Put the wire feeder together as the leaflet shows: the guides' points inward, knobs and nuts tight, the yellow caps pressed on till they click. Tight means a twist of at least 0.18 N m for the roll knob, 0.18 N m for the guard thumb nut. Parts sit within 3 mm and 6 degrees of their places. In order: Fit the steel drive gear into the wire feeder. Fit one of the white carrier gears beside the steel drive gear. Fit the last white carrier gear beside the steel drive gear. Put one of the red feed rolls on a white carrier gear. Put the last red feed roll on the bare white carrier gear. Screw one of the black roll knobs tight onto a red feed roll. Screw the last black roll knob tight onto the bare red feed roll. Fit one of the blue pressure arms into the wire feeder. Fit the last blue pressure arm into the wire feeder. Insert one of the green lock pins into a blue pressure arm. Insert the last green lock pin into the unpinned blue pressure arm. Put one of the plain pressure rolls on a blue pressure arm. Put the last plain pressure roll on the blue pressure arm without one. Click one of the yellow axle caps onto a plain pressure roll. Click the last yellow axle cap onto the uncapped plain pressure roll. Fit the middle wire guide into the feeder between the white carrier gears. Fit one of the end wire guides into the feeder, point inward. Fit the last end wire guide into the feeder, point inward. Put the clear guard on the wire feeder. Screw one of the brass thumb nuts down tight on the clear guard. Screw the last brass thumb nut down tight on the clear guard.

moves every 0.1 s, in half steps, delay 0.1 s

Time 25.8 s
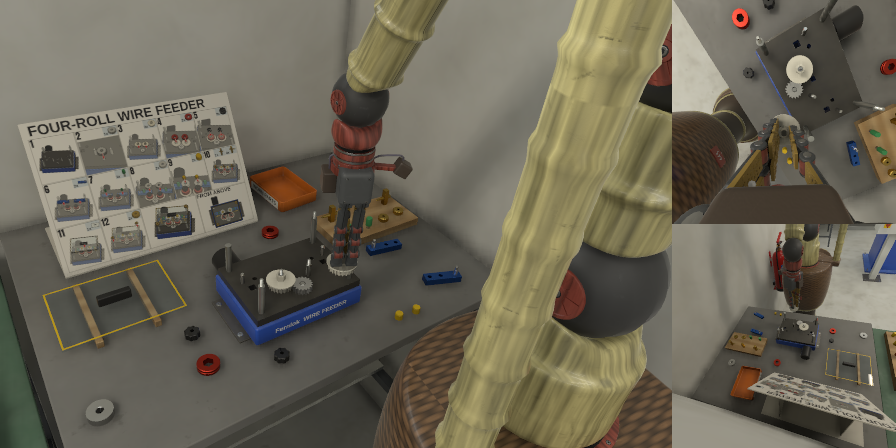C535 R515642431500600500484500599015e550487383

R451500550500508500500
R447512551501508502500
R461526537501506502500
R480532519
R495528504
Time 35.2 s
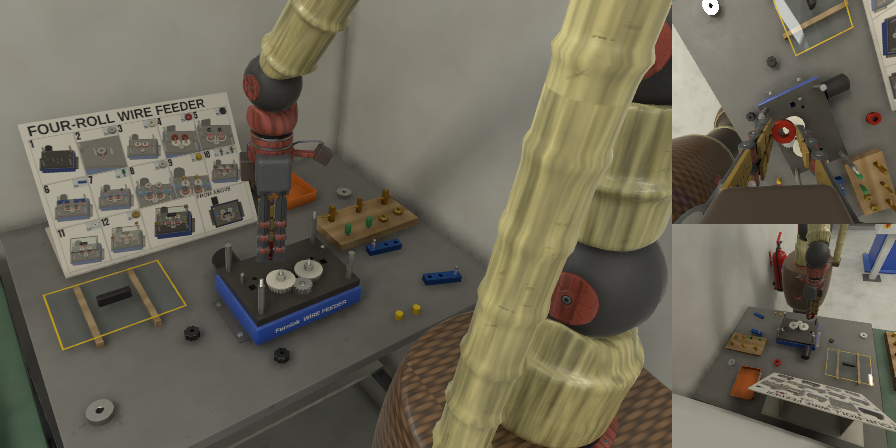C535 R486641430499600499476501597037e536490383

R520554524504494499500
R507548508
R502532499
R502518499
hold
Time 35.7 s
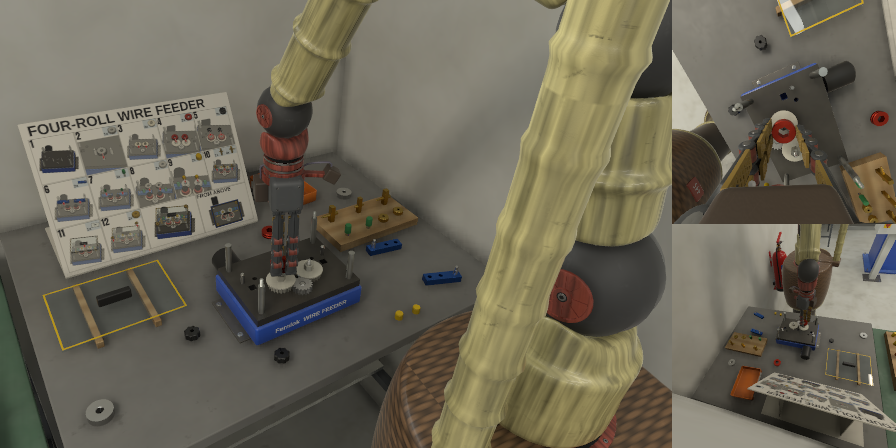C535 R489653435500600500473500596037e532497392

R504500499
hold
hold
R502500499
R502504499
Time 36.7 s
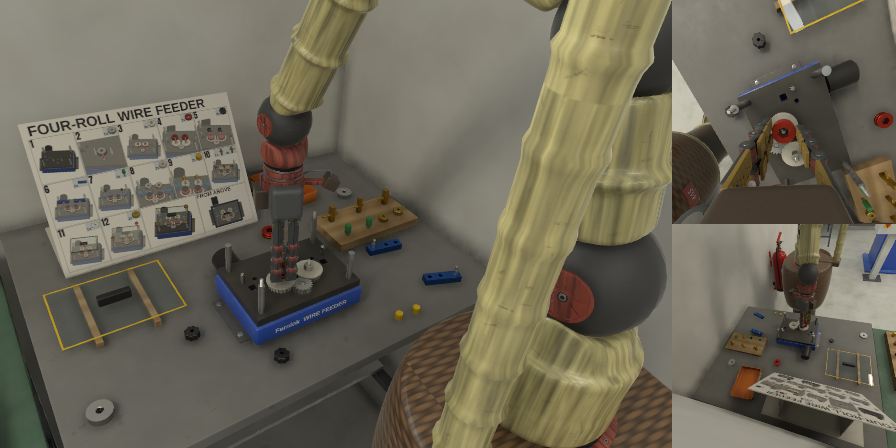C535 R489657435500600500473500596037e531499393

R502506499
R502504499
R502502499
hold
hold
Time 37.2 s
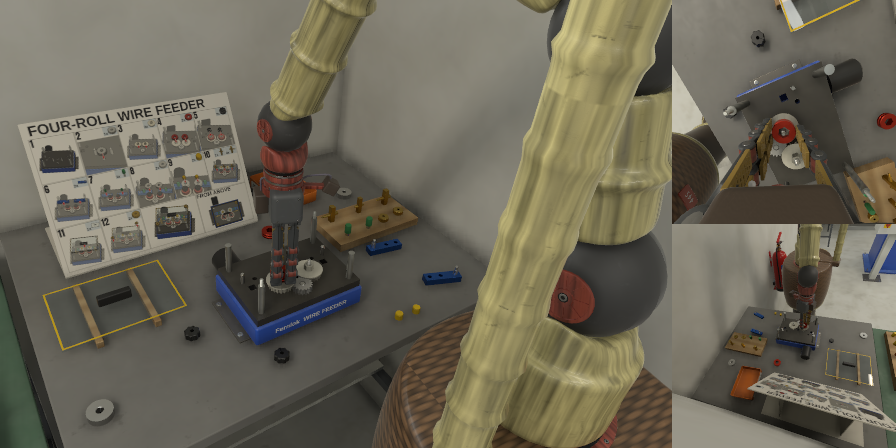C535 R489659435500600500473500596037e530500394

hold
R502500499
R504506499500498500512
R502506499
R502502499
R503498501
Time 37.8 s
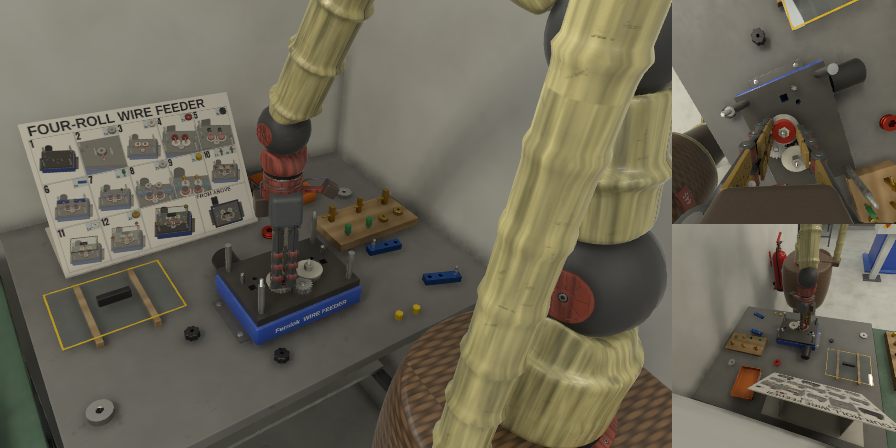C535 R489660435500600500472500596037e529501395

hold
hold
hold
hold
hold
R504478499
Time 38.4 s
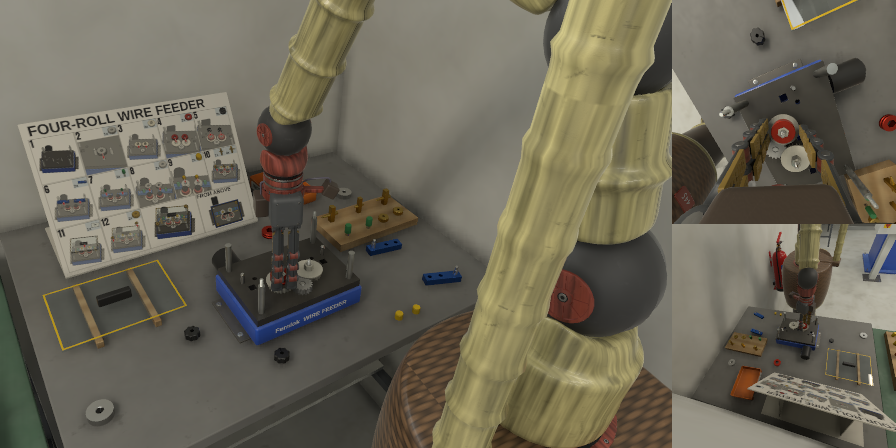C535 R489660435500600500472500596049e529501395

R503460501500500500513
R501450513
R499454529498502501500
R488470563
R484494590500502500500
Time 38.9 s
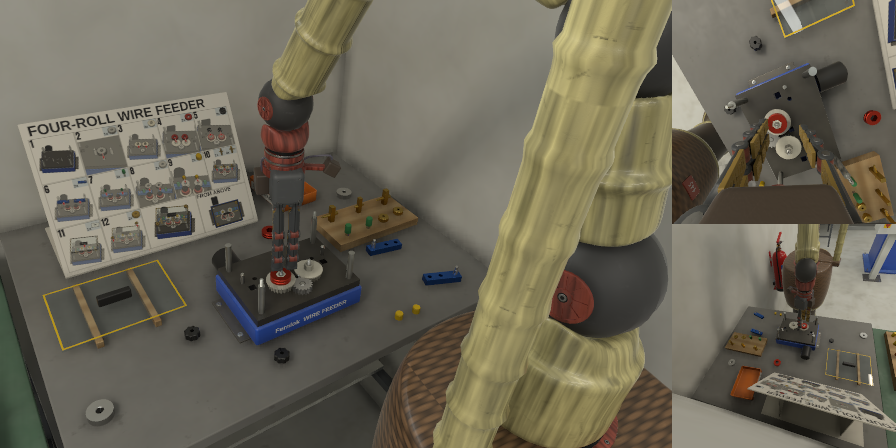C535 R489650440500600500473500596050e532497393

R481516609500504500500
R479528614
R481534613502504499500
R482536611503504501500
R481540609503504501500
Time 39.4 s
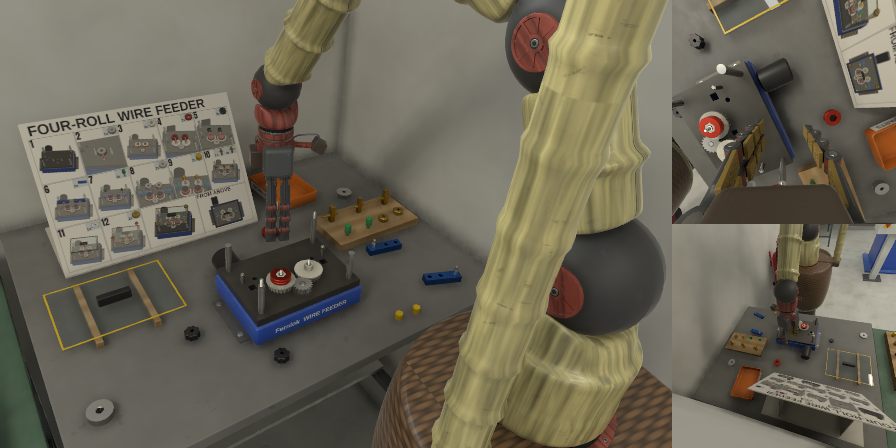C535 R483657469501600499476501597062e527509410

R482542606503504501500
R485544592
R488542572
R492534544504502500500
R497526520
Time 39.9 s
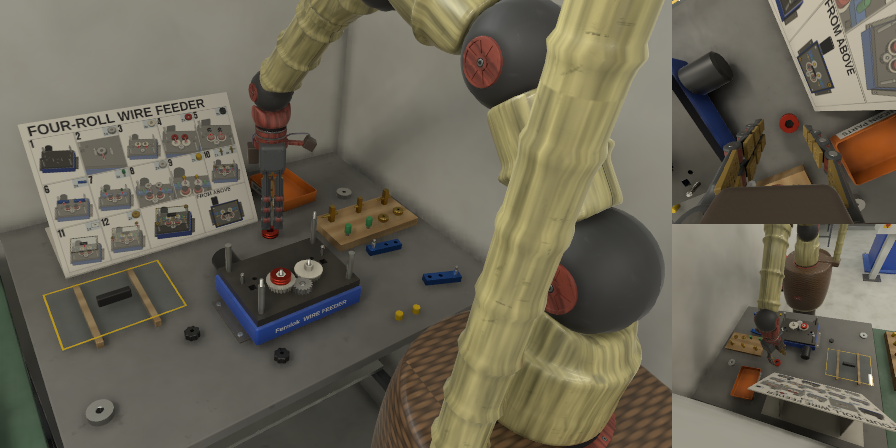C535 R478670494501600499478502598062e522528427

R500512506
hold
hold
hold
R503508497
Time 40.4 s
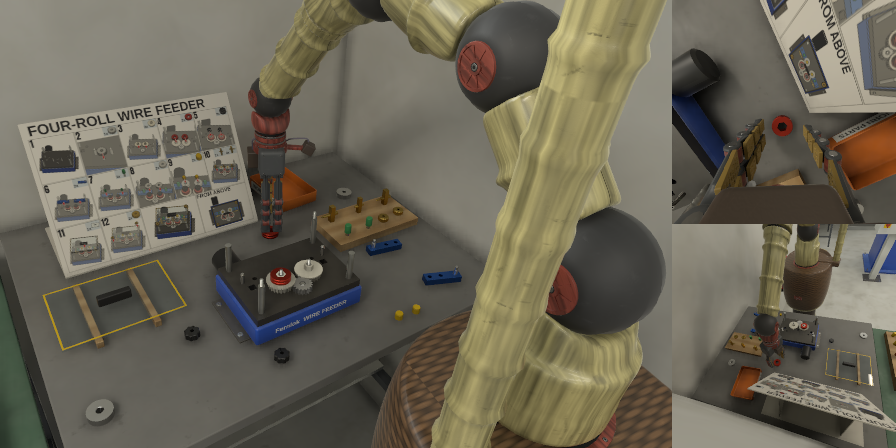C535 R478672495500600500479500598062e522532429

R507518495
R507522495
R504518499501500502466
R504516499
R504512499
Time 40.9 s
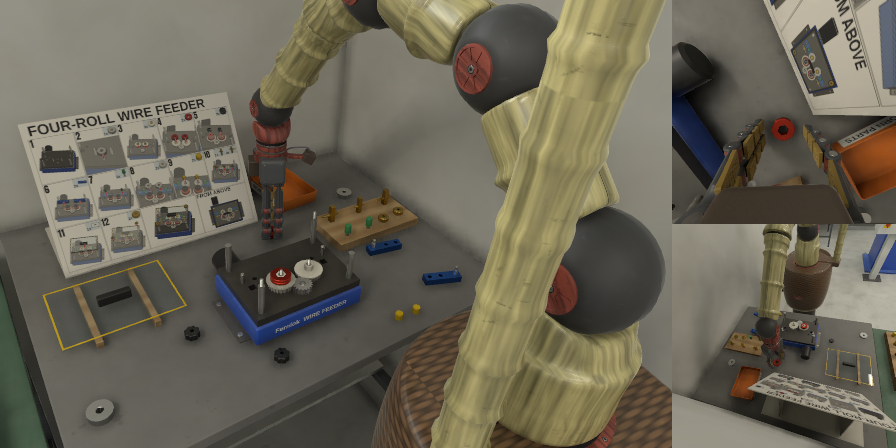C535 R478678495500600500479500598062e521535430

hold
hold
hold
hold
hold
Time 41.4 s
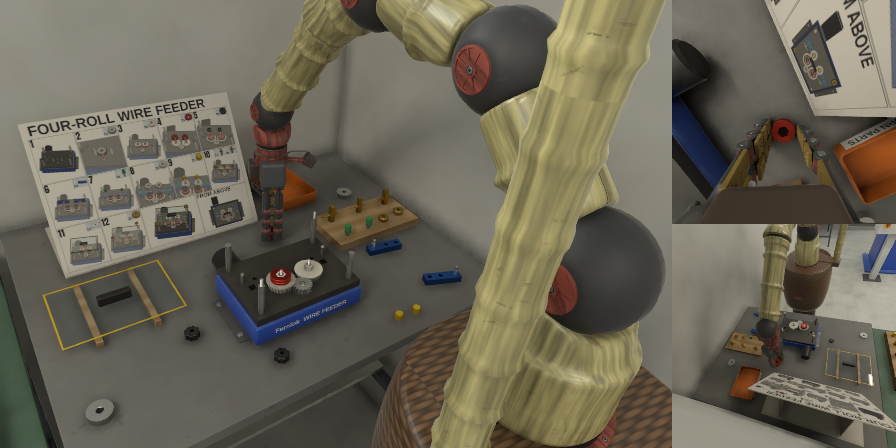C535 R478679495500600500479500598038e521536431

R502498499
hold
hold
R503480497
R504462494
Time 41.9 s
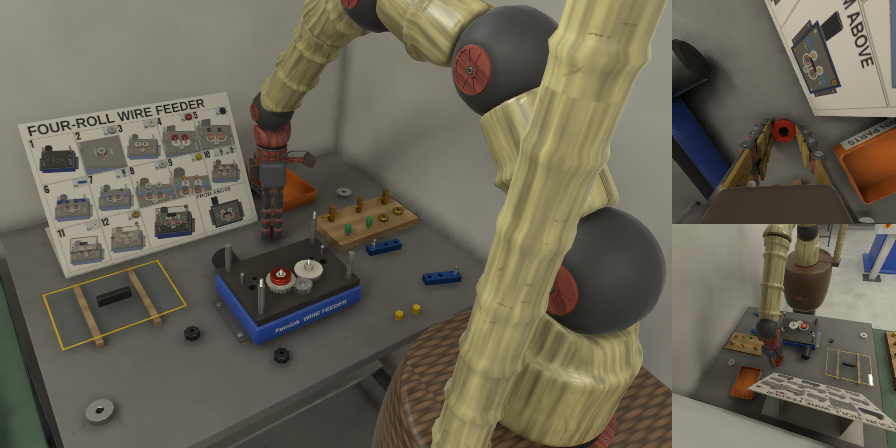C535 R478679495500600500479500598037e521536431

R510438483500498500500
R517422467500494500500
R525412449500492500500
R530410436497490499500
R533410431497488499500
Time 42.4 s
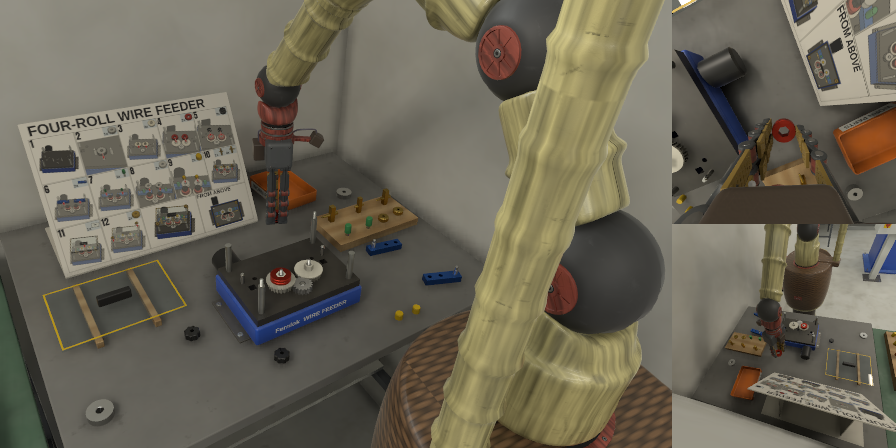C535 R482661486499600501474498597037e525521423

R532412434497488499500
R529418439497490499500
R529432443497492499500
R531456442497492499500
R531480438497492499500
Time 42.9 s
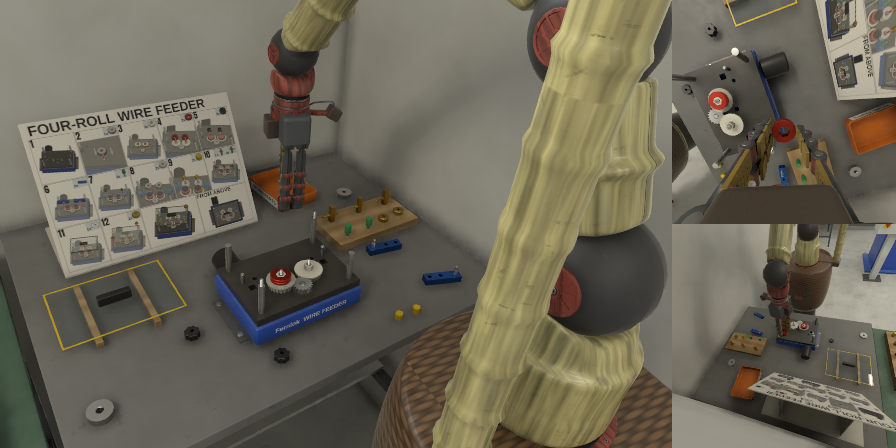C535 R489641470499600501465499594037e534501406

R536506423497492499500
R541522413500490500500
R542532412500490500500
R537534425
R526538451497496499500
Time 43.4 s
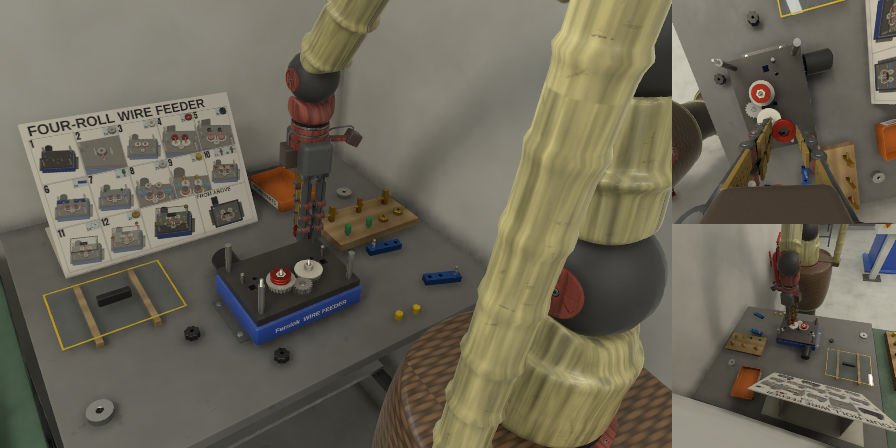C535 R499646449500600501458499591037e540495395

R514538475
R505528491
R505518496
hold
R504498499
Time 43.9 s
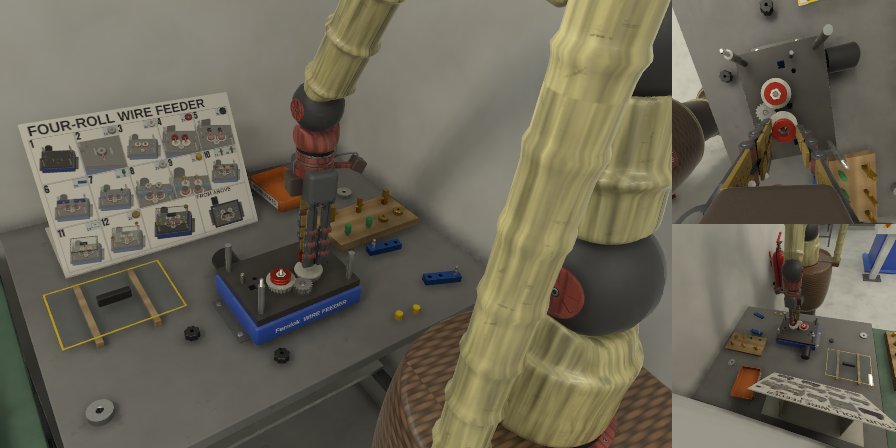C535 R501654444500600500457501590037e538497396

hold
R502496499
hold
R502498499
R504502499
R504504499
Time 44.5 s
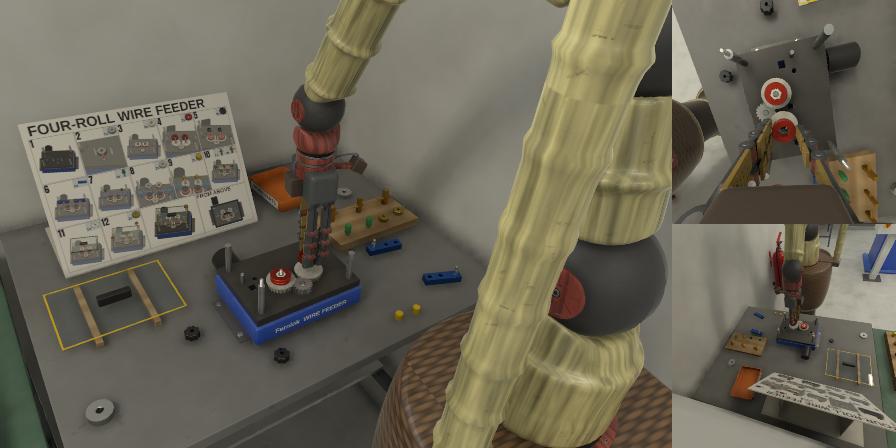C535 R501654444500600500457500590037e538497397

R504504499
R502504499
R502506499
R502506499
R504506499
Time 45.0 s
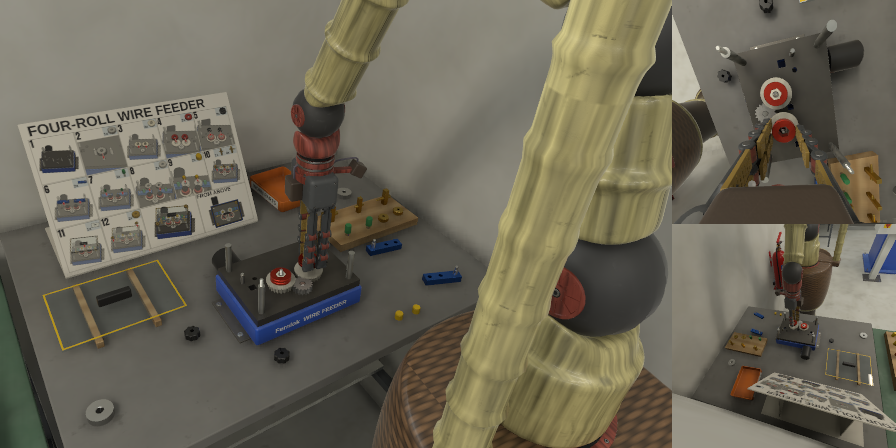C535 R502656443500600500457500590037e537499398

R504504499
R502504499
R502500499
hold
hold
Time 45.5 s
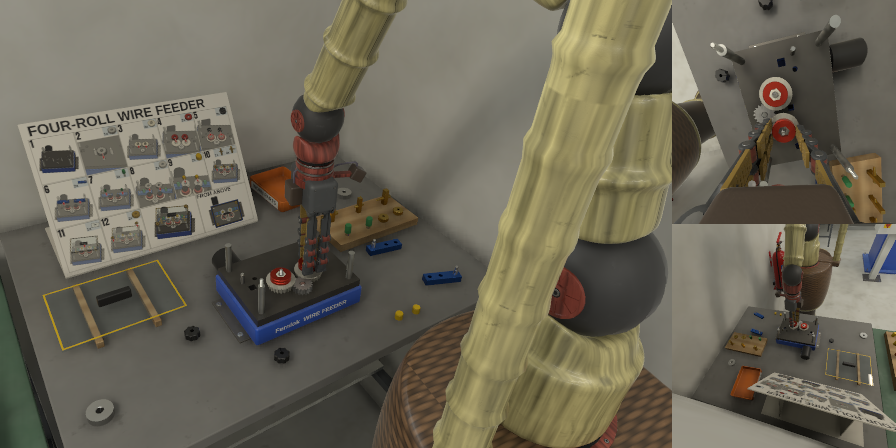C535 R502658443500600500457500590037e536500399

R504500499
R504504499501500502512
R502506499
R502502499
R502500499
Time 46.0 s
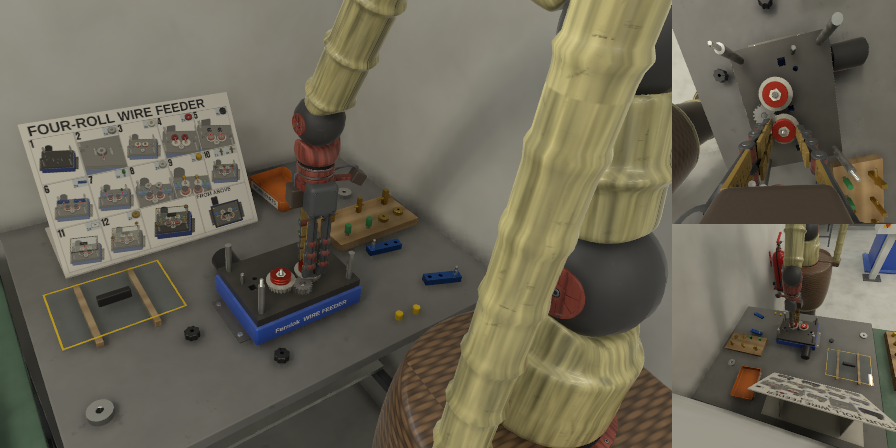C535 R502659443500600500457500590037e536500399

hold
hold
hold
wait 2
R504480499
R501464497500500500503
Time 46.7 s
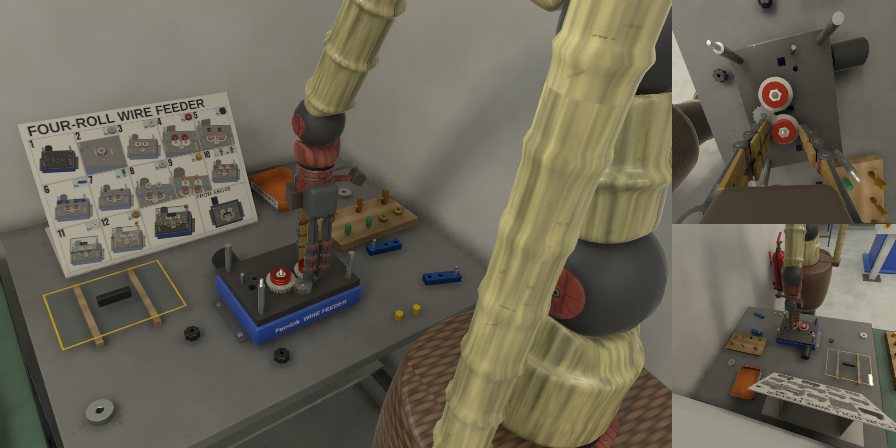C535 R502660443500600500457500590049e536501399

R493448494
R481444484500498500500
R455446473500490500500
R434454458499482498500
R417458449499476498500
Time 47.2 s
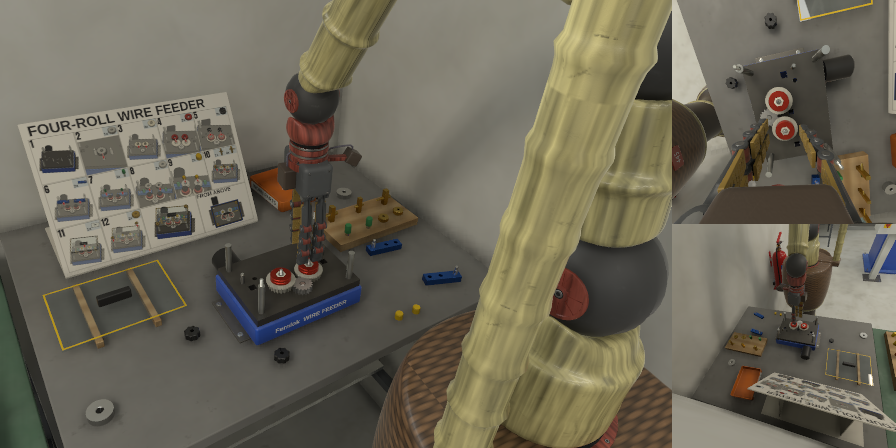C535 R496648440499600501454499589051e538494391

R411462445498472501500
R416476447499474503500
R425490452499476503500
R439504462498480501500
R453520469498482501500
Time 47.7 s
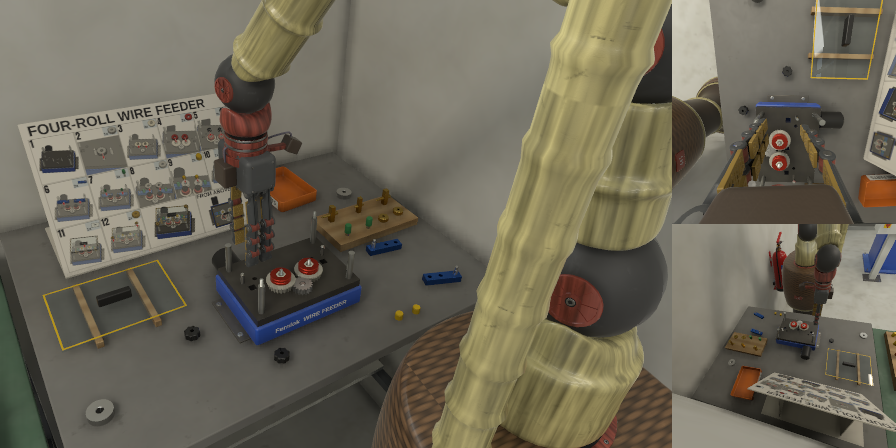C535 R474641427500600501435499576052e530493383

R457546472499480503500
R456566470499478503500
R453578469499476503500
R451582468501474502500
R457576472501480502500
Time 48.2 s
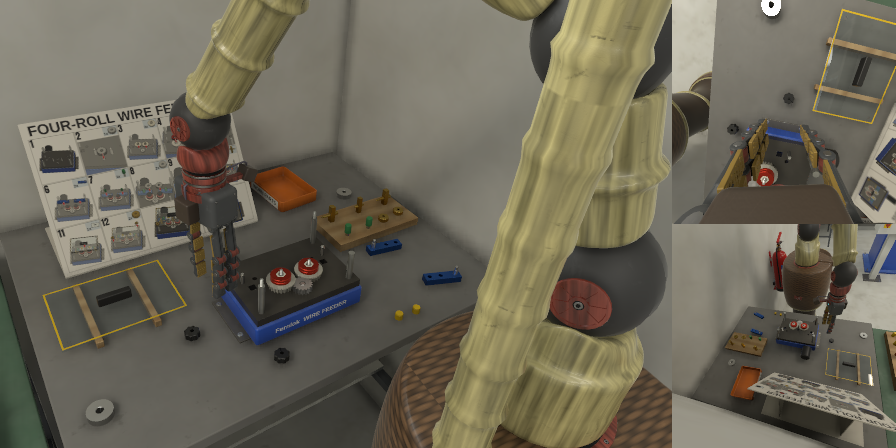C535 R460655418500600500421500562052e516502384

R468564478499488503500
R482544488499494503500
R495530493
R501514497
R504502499501500502500
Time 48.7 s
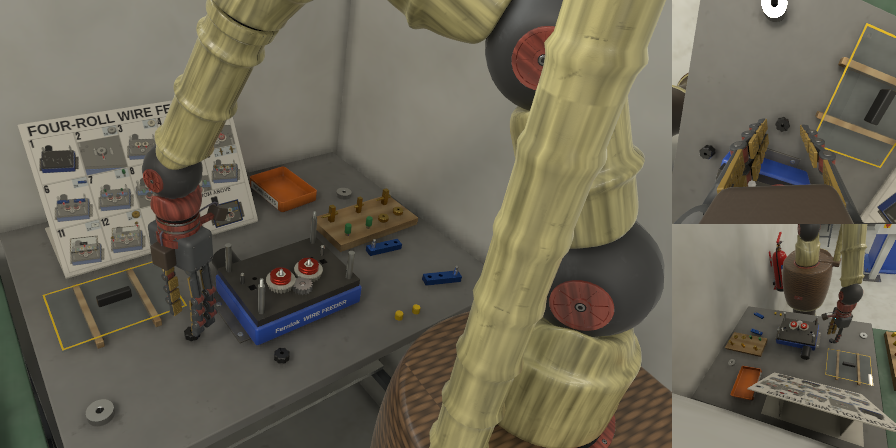C535 R452671414500600500415500553052e505514386

hold
hold
R504508499
R504518499
R504524499
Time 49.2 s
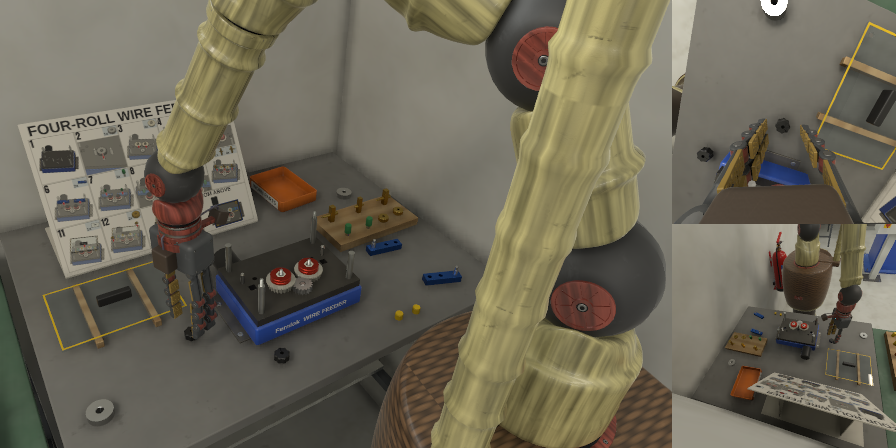C535 R452672413500600500415500553052e505514386

R502522499500500500466
R504518499
R502510499
R502504499
hold
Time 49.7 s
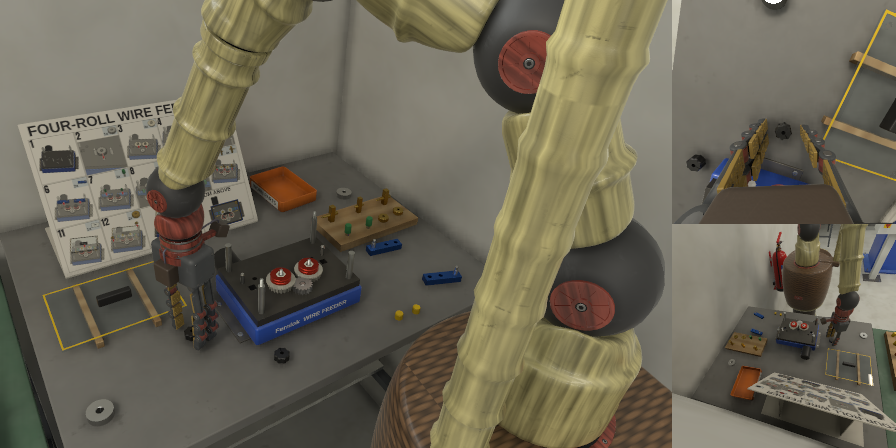C535 R453678413500600500415500553051e502519388

hold
hold
hold
hold
R504480500
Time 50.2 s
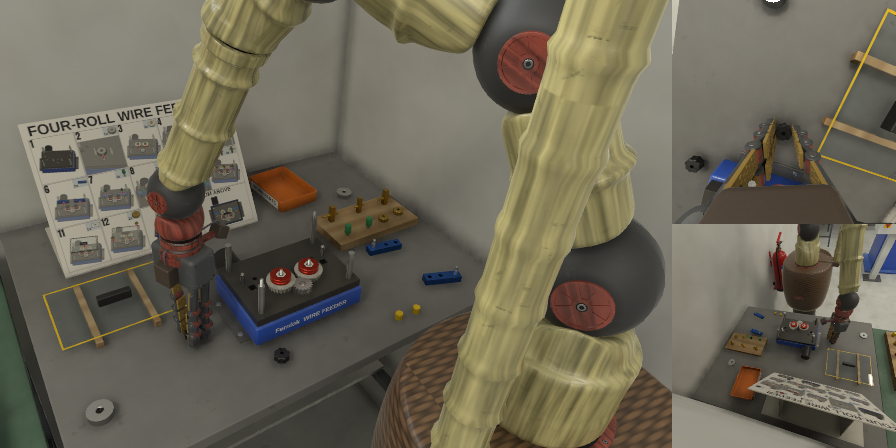C535 R452679413500600500415500553025e502519388

R507460501501496502500
R516438507501486502490
R531424513500474500500
R546414525499458498500
R558410531499446498500
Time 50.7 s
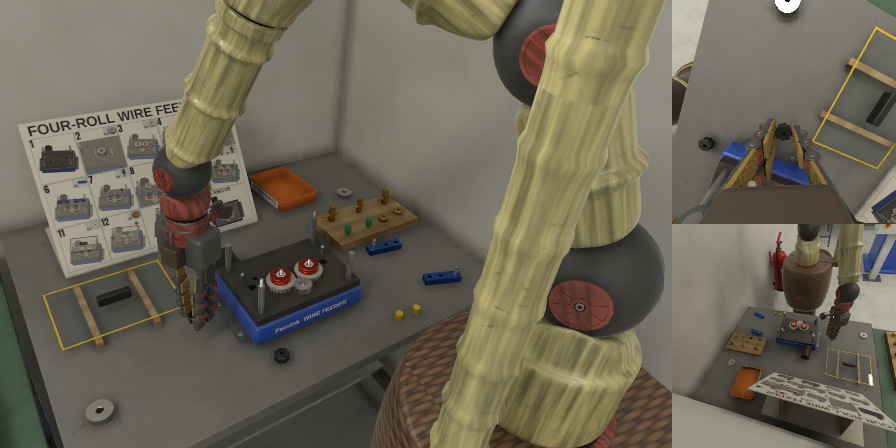C535 R456667415499600501410499543025e509510386

R563408533499440498500
R563410533499438498500
R560420532501444497500
R558434531501450497500
R558464531499456498500
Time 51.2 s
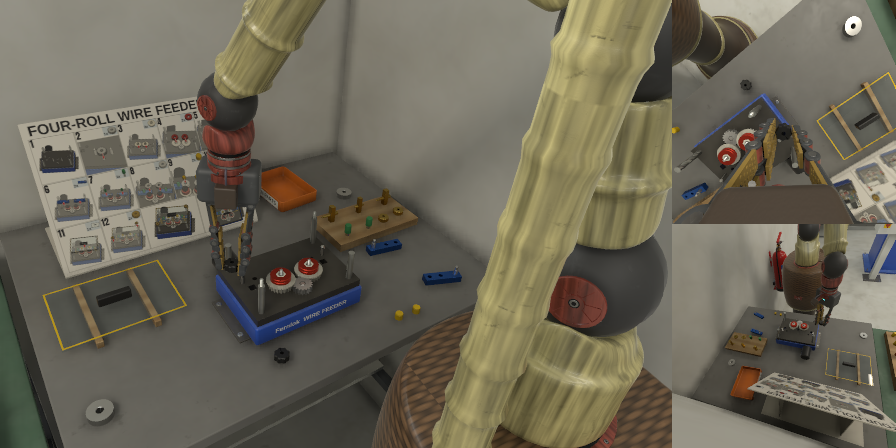C535 R471644424499600500400499492025e528495383

R558494531499460498500
R562522536501462497500
R562536536502466499500
R548542524500478500500
R528540510e484520530
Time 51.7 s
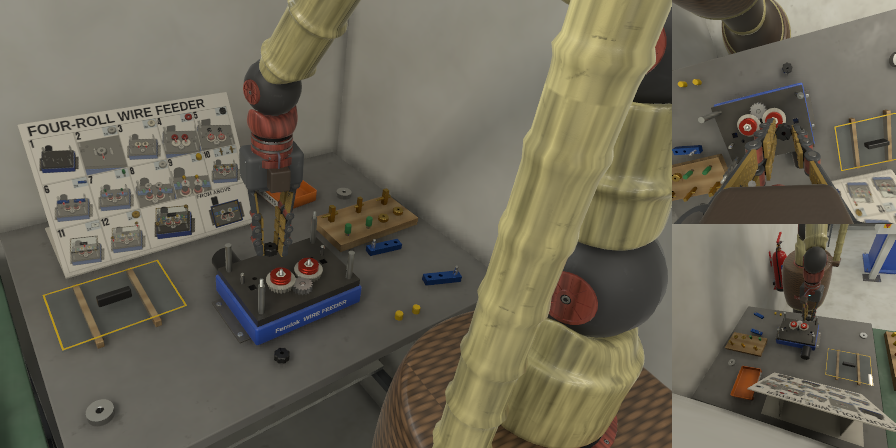C535 R486644433500600500410500456025e535493387

R510530503502498499500e479516523
R503518501
R504508499
hold
hold
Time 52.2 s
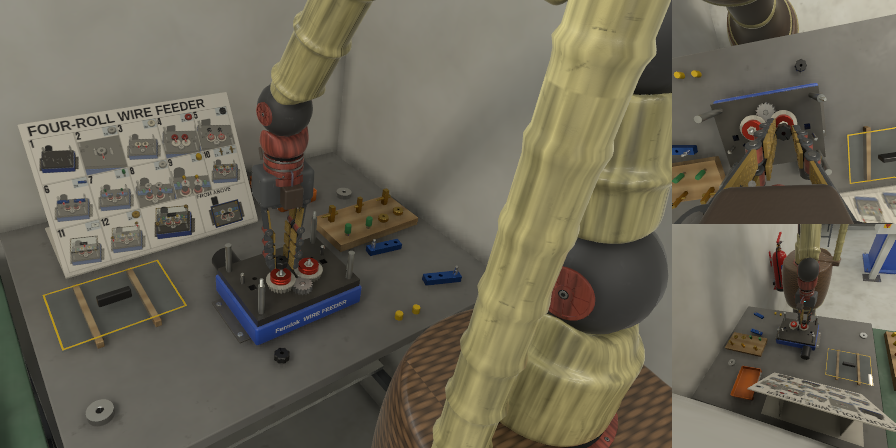C535 R489652435500600500412500453025e532496391

hold
R502500499
R502504499
R502506499
R504504499
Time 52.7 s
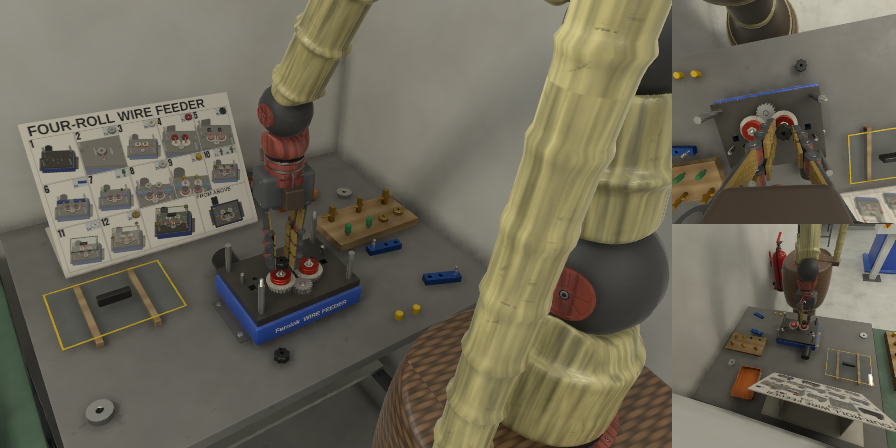C535 R489653435500600500412500453025e532497392

R504504499
R504506499
R502506499
R502506499500508500500
R502502499500546500500
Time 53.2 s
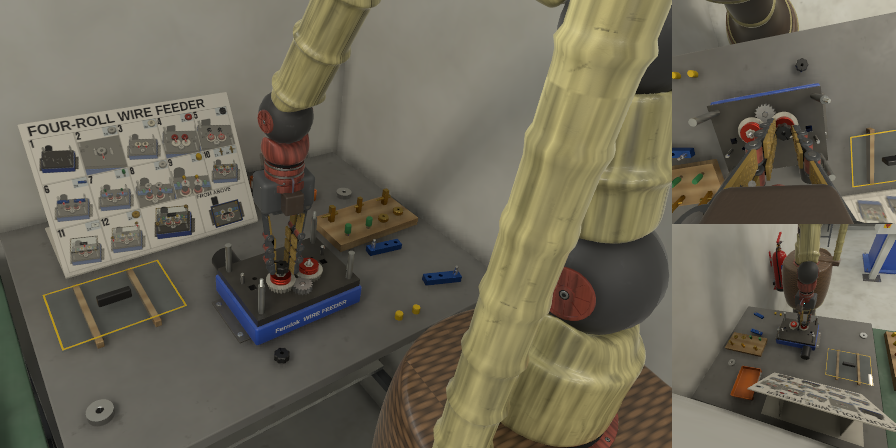C535 R489655434500600500412500453025e531498393

R502500499501586502500
R502500499500606500500
R504500499500610500500
R504500499500612500500
R504500499500612500500
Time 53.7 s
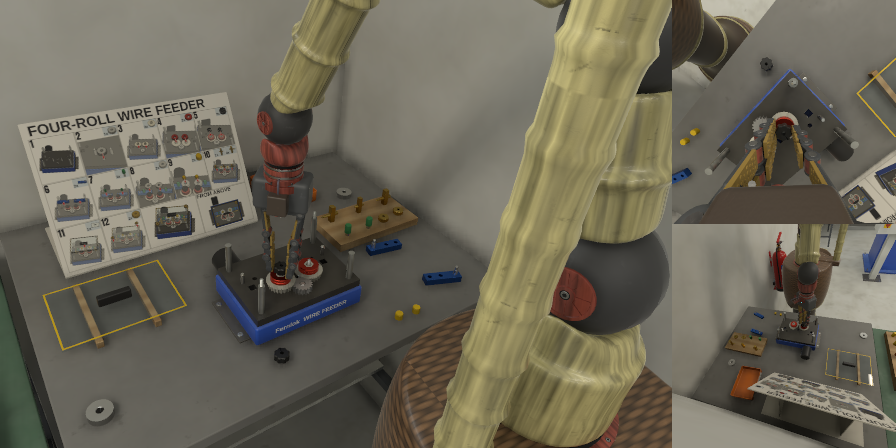C535 R489655434500600500403500524025e531498393

R504500499500610500500
R504500499500610500500
R504500499500612500500
R504500499500612500500
R503500497500612500500
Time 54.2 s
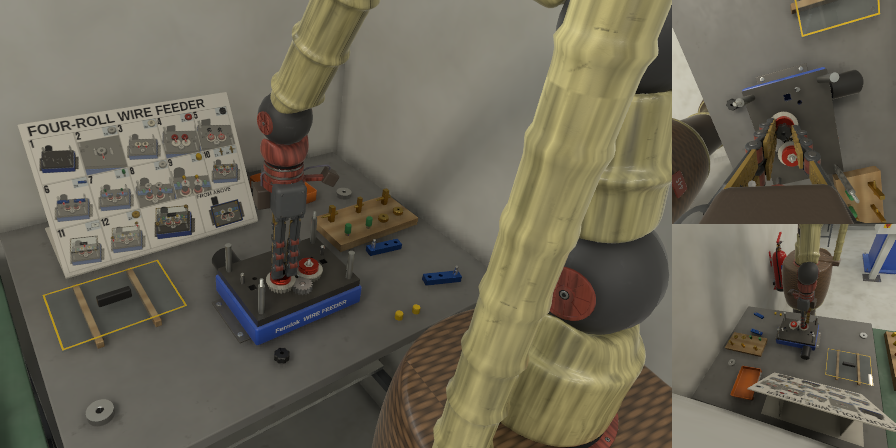C535 R489656435500600500470500595025e531498393

R503500497500612500500
R503500497500612500500
R503500497500610500500
R503500497500610500500
R503500497500612500500
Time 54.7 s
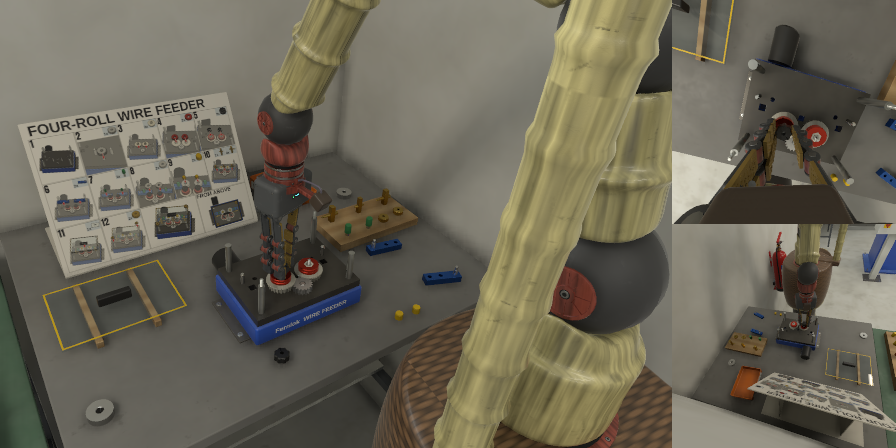C535 R489656435500600500566500575025e531498393

R503500497500612500500
R501500497500612500500
R501500497500612500500
R501500497500610500500
R501500497500610500500
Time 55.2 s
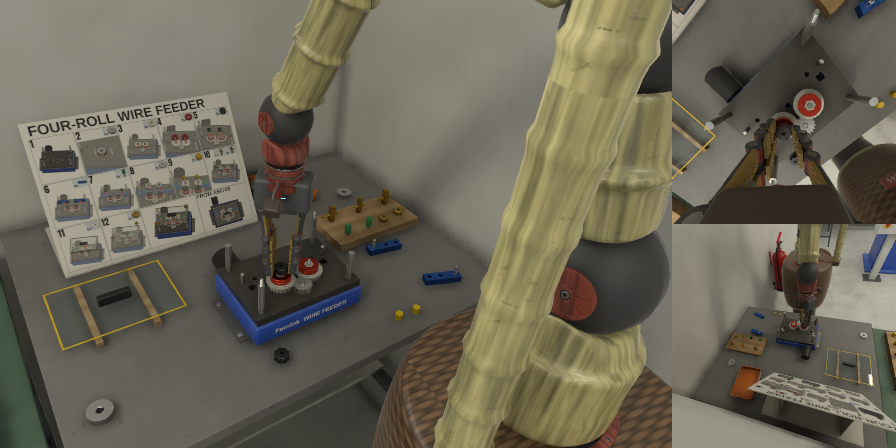C535 R490656435500600500598500482025e531498393

R501500497500612500500
R501500497500612500500
R501500497500612500500
R499500498500612500500
R499500498501610502500
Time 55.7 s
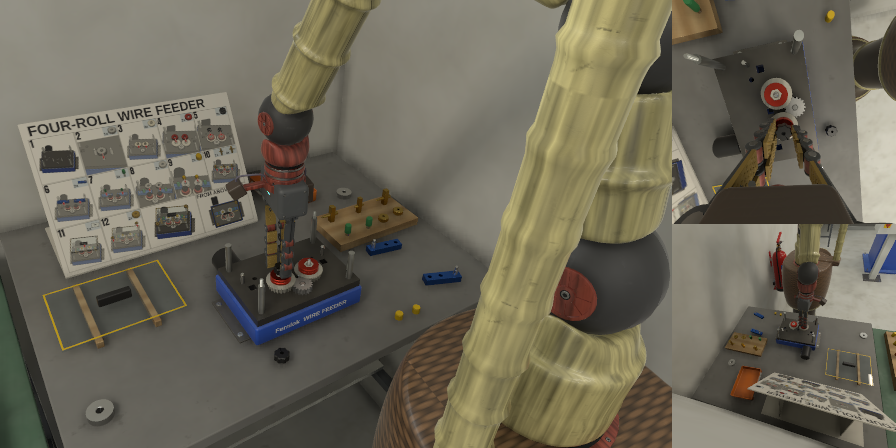C535 R490656435500600500535500406025e531498393

R502500499501610502500
R502498499500604500500
R502498499500566500500
R502498499501524502500
hold
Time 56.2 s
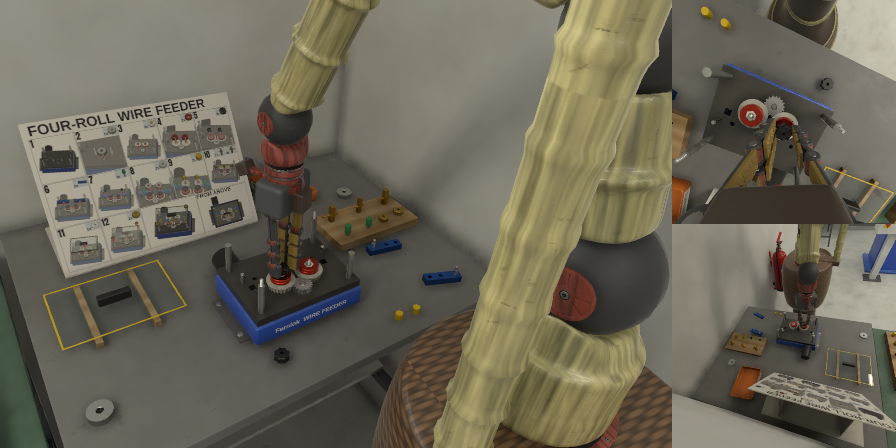C535 R490656434500600500450500414025e531498393

hold
R502498499500502500510
R502498499500502500508
R503498501500496500500
R503498501500486500500
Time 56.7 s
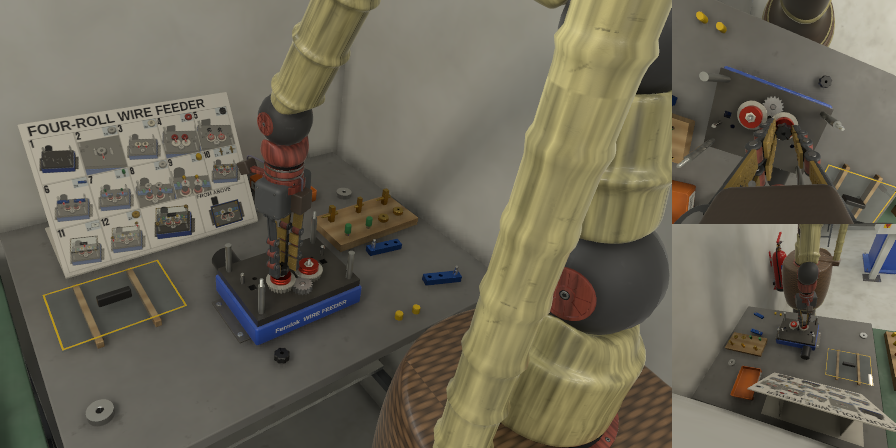C535 R490656434500600500447500415025e531498393

R503498501500450500500
R502498499501414502500
R504496499501396502500
R504496499500394500500
R504496499500392500500
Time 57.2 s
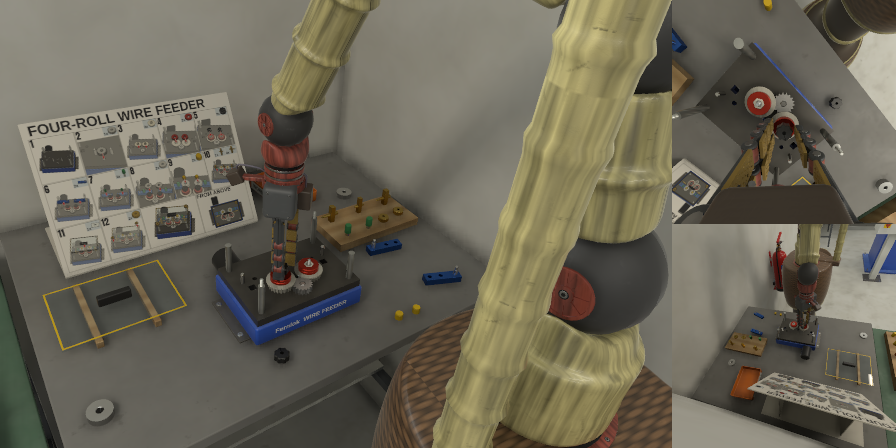C535 R489656435500600501500501400033e531498393

R502498499500392500500
R502498499500392500500
R502496499500392500500
R504496499500394500500
R504496499500394500500
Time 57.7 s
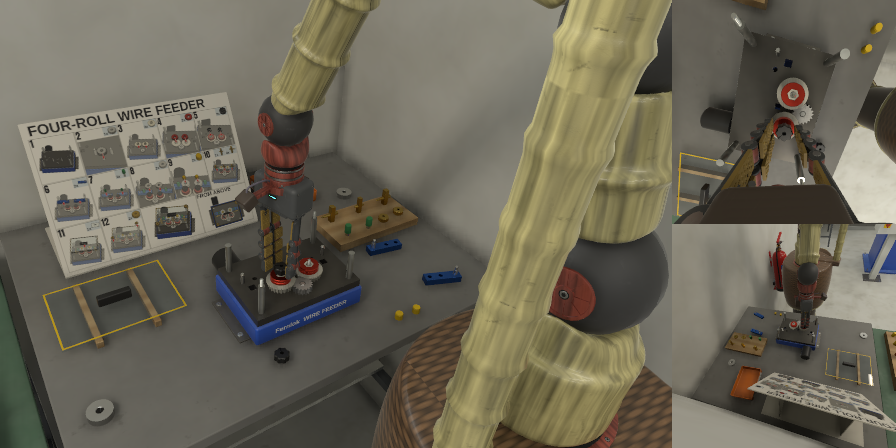C535 R489656435500600500585500447033e531499393

R504498499500392500500
R503496501500392500500
R503496501500394500500
R502496499500394500500
R502498499500392500500
